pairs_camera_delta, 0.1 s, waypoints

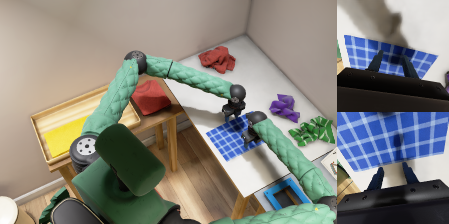R 412 158 1782, 4 57 82, 88 -40 24, 49. L 332 33 1873, 3 58 81, 89 -39 25, 49. Base. Camera 1620, -4 -57 -82

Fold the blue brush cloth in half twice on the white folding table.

R: position x=-1 y=+12 z=+28 rotation rx=+0.1 ry=+0.1 rz=-0.1 | L: position x=+3 y=+16 z=+23 rotation rx=+0.1 ry=+0.1 rz=-0.1 | base forward=+0 left=+0 turn_left=+0.1
